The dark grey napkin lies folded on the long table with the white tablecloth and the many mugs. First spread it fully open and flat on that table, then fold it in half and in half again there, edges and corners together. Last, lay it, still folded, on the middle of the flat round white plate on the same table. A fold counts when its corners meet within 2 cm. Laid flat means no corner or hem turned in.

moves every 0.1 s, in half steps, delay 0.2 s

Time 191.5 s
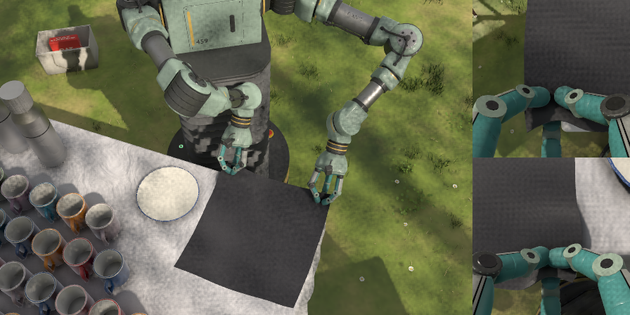C556 R479817450477579443434531569000t500491643i505502642m493504642e457722447 L547818422475574438406466498007t500513646i510494646m490495646e604742505

L499494506t500495500
R499496504 Lt500495500
Lt500494499
Lt500495500
Lt500495500
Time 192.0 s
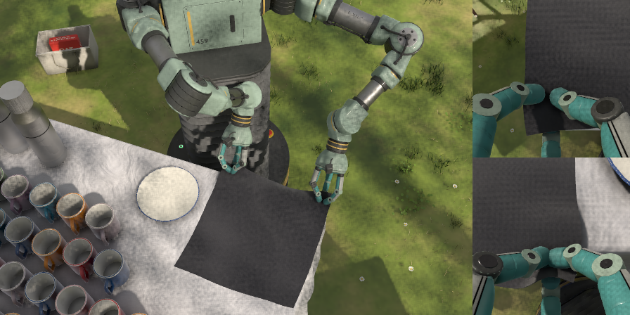C556 R480817450477579443434530569000t500491643i505502642m493504642e458722447 L547817423475574438406466498009t500507647i514492646m487492647e605742506

Lt500498499i496502499m505503498
Lt500487492i483510490m519511489
Lt500478484i472516479m530517478
Lt500474480i470517475m533520472
Li473516477
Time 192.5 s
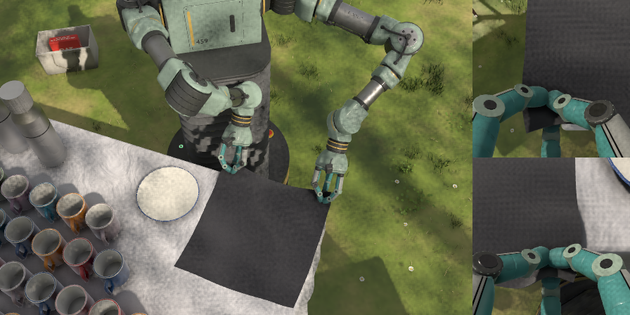C556 R480817450477579443434530569000t500491643i505502642m493504642e458722447 L547817423475574438406466498001t500502646i508495644m488493646e605742506

Lm532519473
hold
hold
hold
R498498502
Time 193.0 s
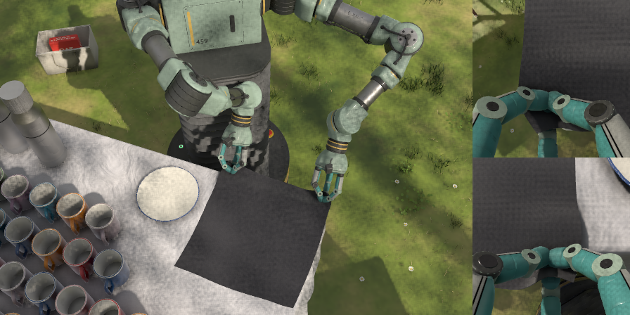C556 R480817450477579443434530569000t500491643i505502642m493504642e458722447 L547817423475574438406466498000t500501645i506495643m493491645e605742506

hold
hold
hold
hold
hold
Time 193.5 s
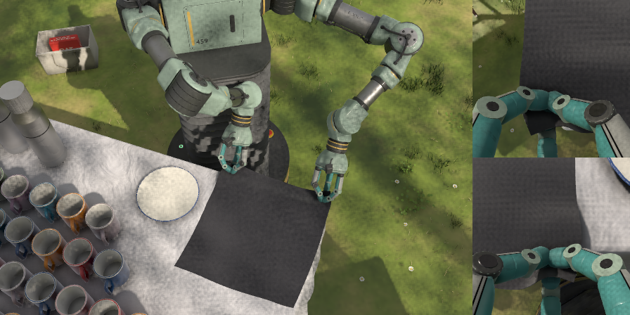C556 R480817450477579443434530569000t500491643i505502642m493504642e458722447 L547817423475574438406466498000t500501645i506495643m494491645e605742506

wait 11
R498496502 L498496502
R498488502 L498488502
R498476502 L498476502
R498460502 L498460502
R498452502 L500450502
R498460502 L498458502
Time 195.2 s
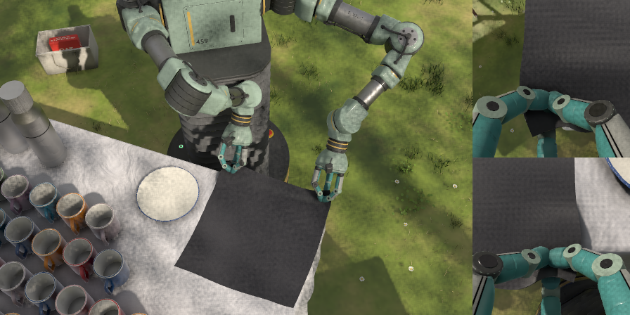C556 R480816450477579443434530569000t500491643i505502642m493504642e458721447 L547816423475574438406466498000t500501645i507495643m494491645e605741506

hold
R498490502 L498490502
hold
hold
hold
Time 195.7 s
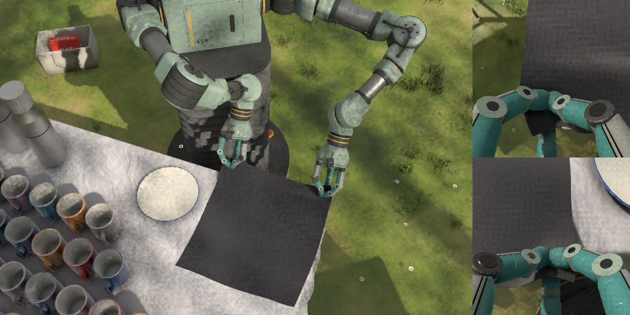C556 R480809450477579443434530569000t500491643i505502642m493504642e457716447 L547810423475574438406466497000t500501645i507495643m495491645e606738507

hold
R509494506500500498500 L507492505502500498500
R521490510505500497500 L517488509505500497500
R530486513507500497500 L527484511509500497500
R532484516507500497500 L528484513509500497500e505468505
R532486516507500497500 L530484513511500496500
R532482516507500495500 L528482513511500496500
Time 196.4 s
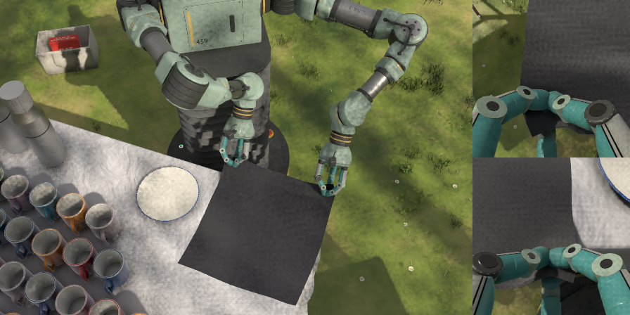C556 R482808451478580445434530569000t500491643i505502642m493504642e457715447 L550809424476576439406467497000t500501645i507495643m495491645e607736508

R527470521511500494500 L525470519515500493500
R520454528515500494500 L520454526520500491500
R515442531517500493500 L515440531522500490500
R512436535519500493500 L512434535524500490500
R514434535520500491500 L512434535524500490500
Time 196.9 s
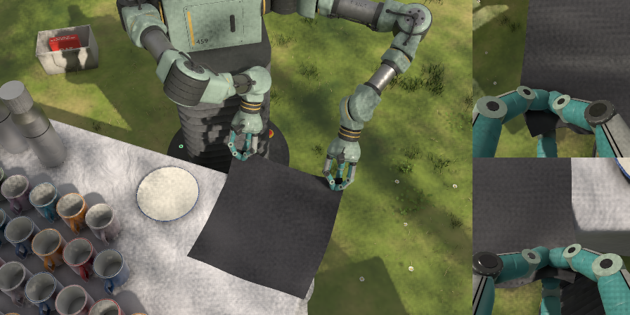C556 R489804455480584450435527571000t500491643i505502642m493504642e457713448 L556805427479582446404471494000t500501645i507495643m495491645e608728510

R513434533520500491500 L513434533526500490500
R510434524522500490500 L508434526528500489500
R506430515524500490500 L503430517528500489500
R501428508528500489500 L500428510528500489500
R499432506528500489500 L499430506528500489500e474440463
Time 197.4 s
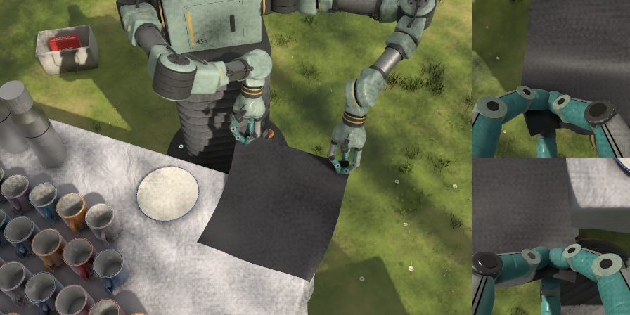C556 R492792462485591462436521574000t500491643i505501642m493504642e451706446 L559792434484591461403479490000t500501645i507495643m495491645e608718511

R499450504 L499448506
R499472504511500496500 L497468504
hold
hold
hold
